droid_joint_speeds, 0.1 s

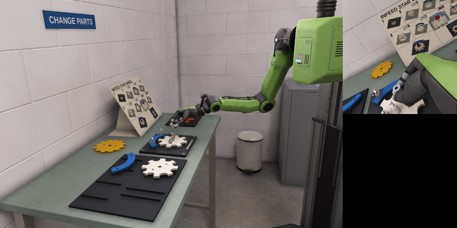R joints 0 22 101 -37 95, 586 -286 93, 74 44 -50, 51 -86 0, 4, tips 15 34 124, 15 62 125, 7 45 66, -10 42 58. Torso joints 785. Base. Camera 866 895 512, -21 -93 -29, -97 24 -5

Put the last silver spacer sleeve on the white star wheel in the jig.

[0.01, -0.08, -0.14, 0.01, -0.03, 1.00, 0.000, 0.000, 0.000, 0.000, 0.000, 0.000, 0.000, 0.000, 0.000, 0.000, 0.000, 0.000, 0.000, 0.000, 0.000, 0.00]
